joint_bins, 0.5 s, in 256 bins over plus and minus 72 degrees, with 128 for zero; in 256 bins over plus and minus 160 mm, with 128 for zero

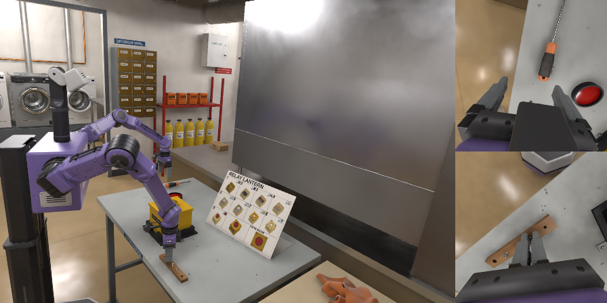R joints 129 27 10 108 -45 -36 51, 459 -286 31, 0 0 -100, 11 99 0, 9. L joints 125 45 8 69 -21 -65 31, 538 521 92, 0 0 -100, 41 -91 0, 94. Torso joints 742. Base. Camera 300 -1344 809, 32 90 -28, 95 -31 8

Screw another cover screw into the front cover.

138 132 129 133 131 119 121 0 128 128 128 128 128 128 128 255 128 128 128 128
